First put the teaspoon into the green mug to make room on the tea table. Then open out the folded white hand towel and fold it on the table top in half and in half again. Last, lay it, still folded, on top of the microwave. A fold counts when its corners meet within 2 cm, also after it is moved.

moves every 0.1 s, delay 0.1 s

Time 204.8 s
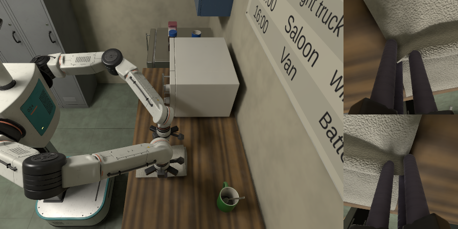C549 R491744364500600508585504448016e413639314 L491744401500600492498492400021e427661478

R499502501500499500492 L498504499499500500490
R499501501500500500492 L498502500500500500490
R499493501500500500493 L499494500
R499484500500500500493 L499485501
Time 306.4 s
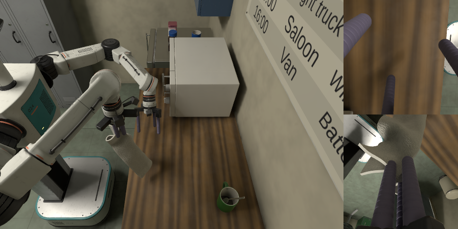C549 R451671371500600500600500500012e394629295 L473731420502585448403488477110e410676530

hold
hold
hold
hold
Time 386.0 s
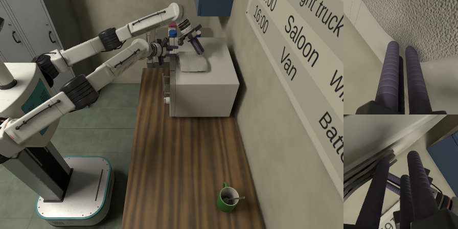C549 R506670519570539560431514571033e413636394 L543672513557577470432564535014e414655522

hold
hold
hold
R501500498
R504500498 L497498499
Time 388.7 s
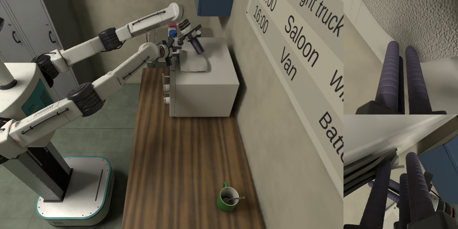C549 R511671520560540569420522556027e418647393 L543672514557577470432564535014e414655522

R497499498502499503496
R497500498504502505500
R498500497505503506500
R498500497506503506500
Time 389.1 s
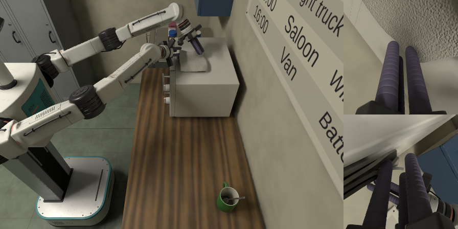C549 R511672520557541571419516556023e418648393 L543672514557577470432564535014e414655522

R498500497506504506500
R498500497505504506500
R498500497505503506500
R498500497505503506500
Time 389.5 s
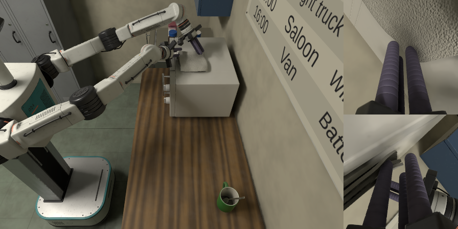C549 R512672519557540572421503561023e419649392 L543672514557577470432564535014e414655522

R498500496505504506500
R498500496505504506500
hold
hold
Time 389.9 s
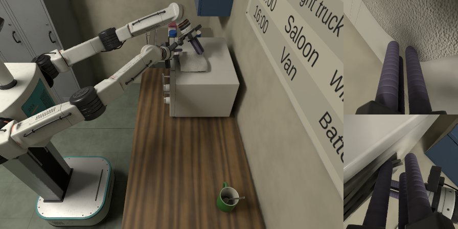C549 R512673519557540572424491565023e419649391 L543672514557577470432564535014e414655522

hold
R498499498 L497492498496495501500e504500493
L496486498491489503500
L494486499490487504500
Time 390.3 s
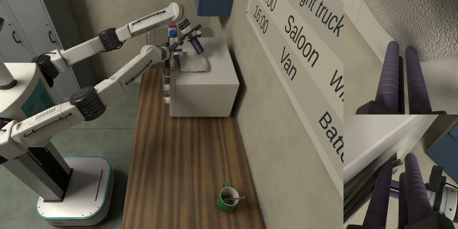C549 R512673519557540572424491565023e419649391 L543670514558576470429565528014e414654522

L493487500490487505500
L492492500490486505500
L492495499490486505500
L491497500490487506500
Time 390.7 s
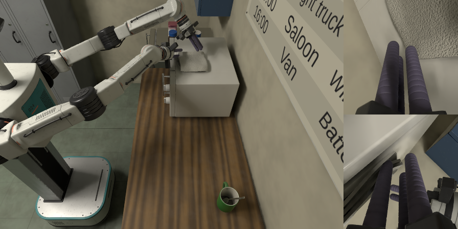C549 R512673519557540572424491565023e419649391 L541666514558576470421562502014e411653526

L490496500490487506500
L490496499490486506500
L490497500490487506500e500503502
L486498500491489506500
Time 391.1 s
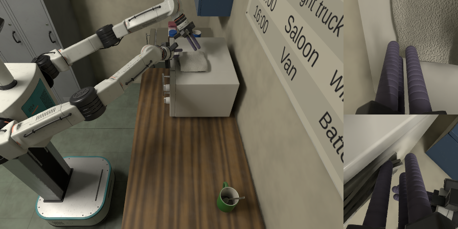C549 R512673519557540572424491565023e419649391 L537664514558576471418552476014e409654529

L481500499493492506500
L477500499497496506500
L476500498499500505500
L477500497500502504500
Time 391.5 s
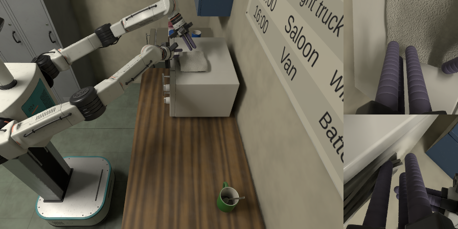C549 R512673519557540572424491565023e419649391 L529665515554579470417543463014e404655536

L480501498501502503500
L488500498500501502500
hold
L499498498
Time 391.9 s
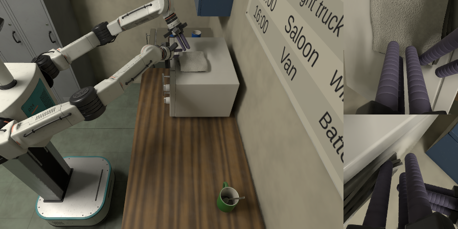C549 R512673519557540572425491565023e419649391 L523666514551581469415540464014e401655539

hold
hold
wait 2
L499498499
hold
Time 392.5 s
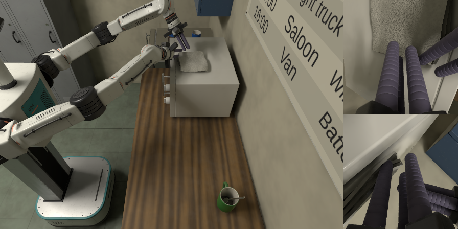C549 R512673519557540572425491565023e419649391 L523665514550581469415539465014e401655539

hold
hold
L499503499
L498507499
L498509499e502509500
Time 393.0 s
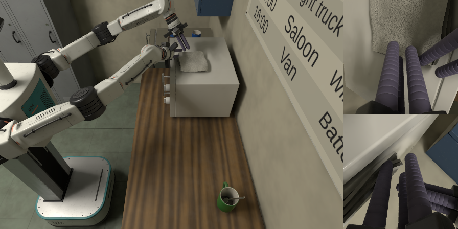C549 R512673518557540572424491565023e419649391 L523667514550581469415539465014e401656540

L498508499
L502507499
L507504499500499499500
L510502499500498498500
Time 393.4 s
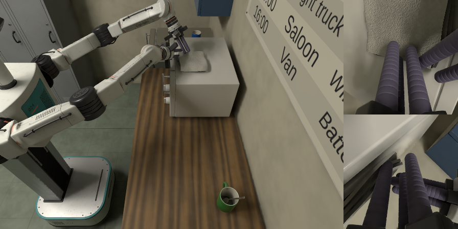C549 R512673519557540572425491565023e419649391 L525671514551580469416540464014e401658539

L511500499499498498500
L512499499499499498500
L513499499499499498500
L513498498499498498500
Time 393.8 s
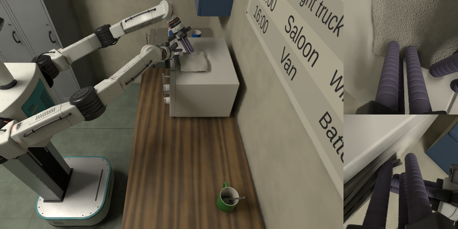C549 R512673519557540572425491565023e419649391 L531671515553579469417541462014e405657536

L514498499499497497500
L514498499499497496500
L514498499499497496500
L515498499498496496500e510504487
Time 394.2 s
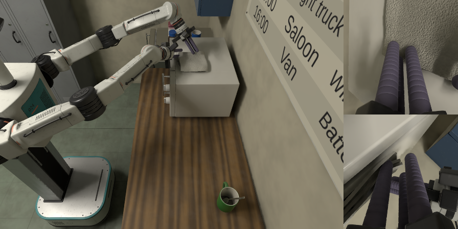C549 R512673519557540572425492565023e419649391 L537671515558576470421544458014e408657532

L516498499498496496500
L515499499499496496500
L514497499499496495500
L512494499498496496500
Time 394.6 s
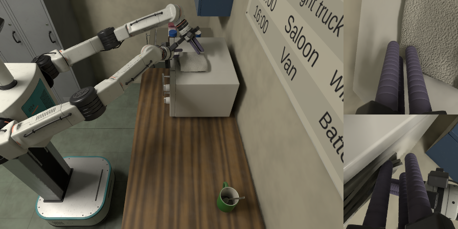C549 R512673518557540572425491565023e419649391 L545670515564571471426547452014e410657528

L511491499498497496500
L509487498499497496500
L506486499499497497500
L502490499
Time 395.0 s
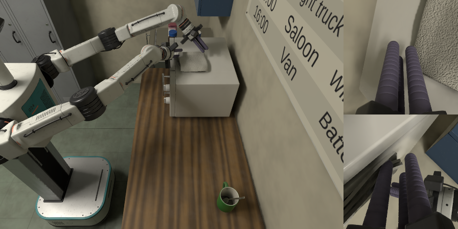C549 R512673519557540572425491565023e419649391 L550666515569567473431549447014e413655524

hold
hold
hold
hold
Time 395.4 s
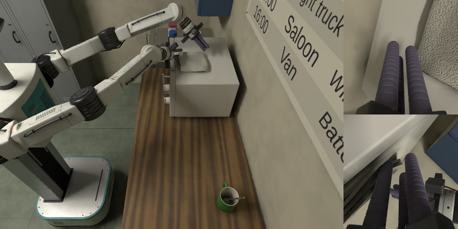C549 R512673519557540572425491565023e419649391 L550665515569567473431550447014e413655524

hold
hold
L497499498
hold
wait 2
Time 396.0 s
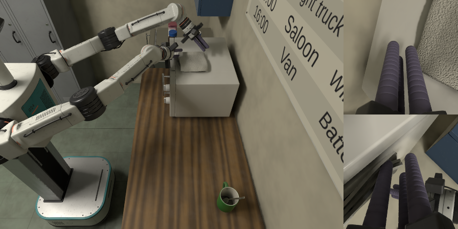C549 R512673519557540572425491565023e419649391 L550665515569567473431550447014e412655524

hold
L488498498502502503500
L478496499503505505500
L473494499503506506500
L472496499503506507500e497499503
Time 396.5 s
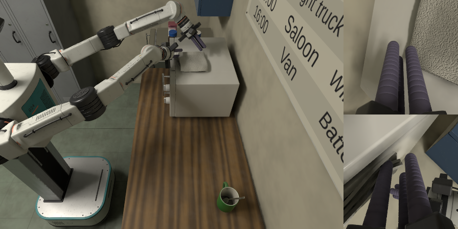C549 R512673519557540572424492565023e419649391 L543665515563572472425547453014e410654528

L472497498503506506500e496502506
L472500497502505505500e493503511
L471501498502505505500e493504511
L472501498502504505500e493502510
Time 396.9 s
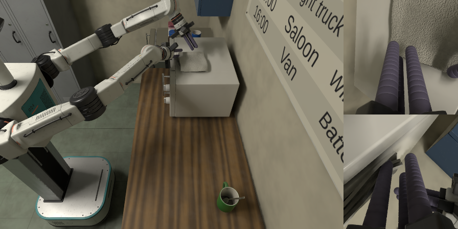C549 R512673519557540572424491565023e419649391 L531665515555578470418543461014e405655534

L476501497502503504500
L481501497502503503500
L489500498501502502500
L495499499
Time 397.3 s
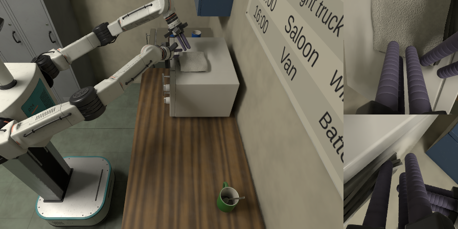C549 R512673519557540572424491565023e419649391 L523665514551581470415540465014e401656539

hold
hold
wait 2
L500498499
hold
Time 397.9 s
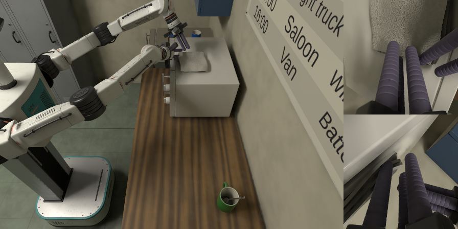C549 R512673519557540572424491565023e419649391 L523665514550581470415540465014e402655539

hold
hold
R497499499497498497500
R496499500494496493500
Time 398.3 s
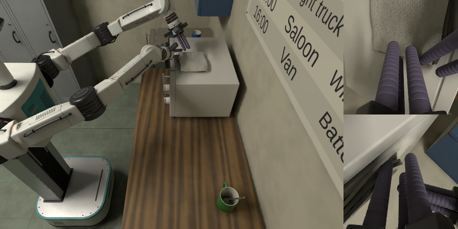C549 R512673519557540572424492565023e419649392 L523665514550581470415540465014e402655538

R496499500493495492500
R496498500493495491500
R495498500493495491500
R495498500493495491500
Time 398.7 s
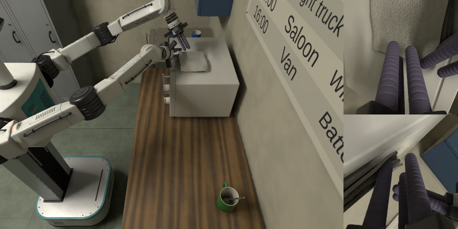C549 R511673519557541571420509559023e419648392 L523665514550581470415540465014e402655538

R496498500494495492500
R495497500494495492500
R493496498496497495500
R491495496499499498500
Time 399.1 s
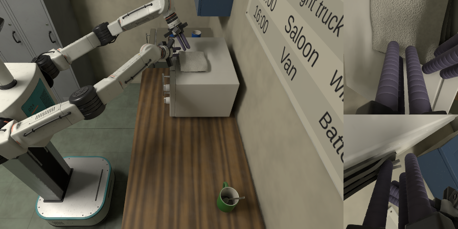C549 R510672520557541572418525551023e418647392 L523665514550581470415540465014e402655539

R490495494
R489495493500500500500e500491494
R489495494e499491496
R490495495
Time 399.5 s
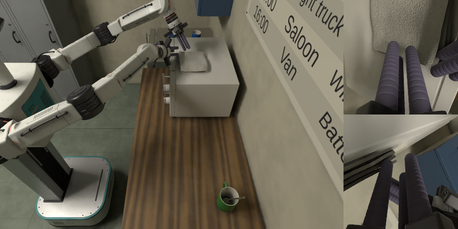C549 R506670518557541572418526551023e418642387 L523665514550581470415540465014e402655539

R493497497
hold
hold
R494493490 L494492506501502498506
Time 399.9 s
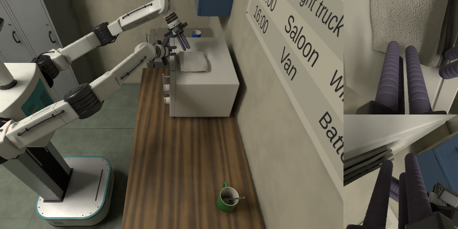C549 R505669518557541572418526551023e418640386 L523665514550581470415540465014e402655538

R490486483500500500505 L490486513502503495515
R488481479 L486482516503504493500
R486481478500500500518 L483482517505504492521
R486480475 L481485518507504490500
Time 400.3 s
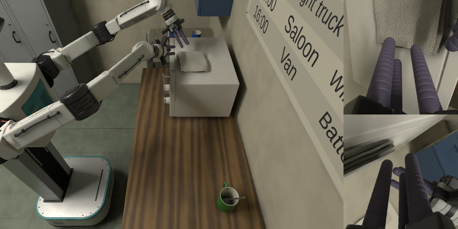C549 R501664511557541572418526551034e418632376 L519660521555578470417548471034e395656545

R486481473500500500523 L479490517509505489516e475513522
R485481469 L478493514510505488500e473516522
R484481466499499500530 L478495511510504488515
R484480465 L478496509510503488500
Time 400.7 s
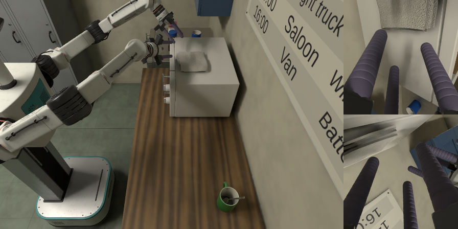C549 R495655499557540572418526551069e416623361 L510656528567571477426565484064e381661556

R484481467500500501519 L478497509510504488516
R487484473 L477497509510504488500
R490488480 L478496509509504488512
R494494489 L480497509509504489500
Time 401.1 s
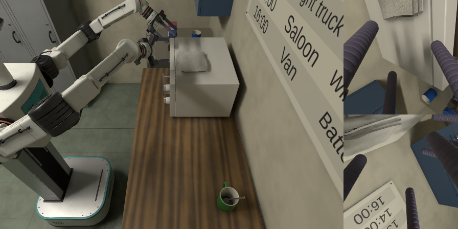C549 R490648486557541572418526551099e413618349 L500655532578560484439579499094e365665564

L483498507508503491500
L490499503
L496499499501501499500
L499498497
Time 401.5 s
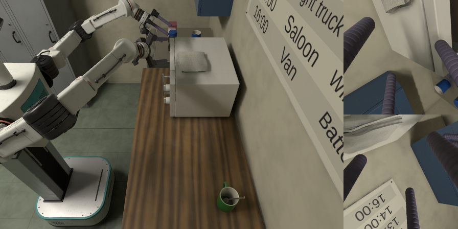C549 R489647484557541572418525551099e413618348 L495655535584553486448585509100e357666566

hold
hold
hold
hold
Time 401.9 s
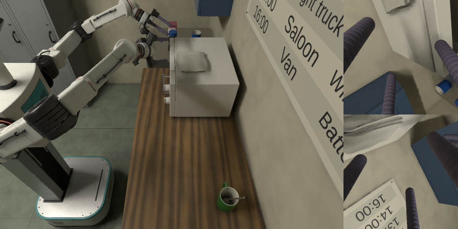C549 R489647484556541572418525551099e413618348 L495654535584553486448585509100e357666566

L499499499
hold
hold
hold
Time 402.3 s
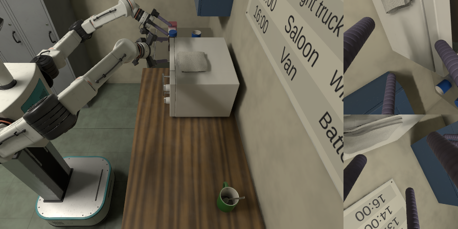C549 R489647484556541572418525551099e413618348 L495655535584553486448585509100e357666566

hold
hold
hold
hold
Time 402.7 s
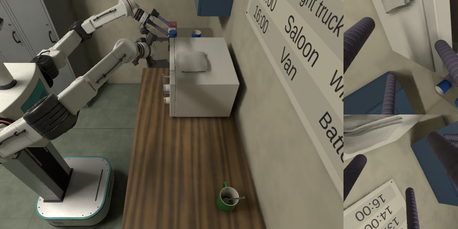C549 R489647484556541572418525551099e413618348 L495655535583553486448585509100e357666566

hold
hold
hold
hold
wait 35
done
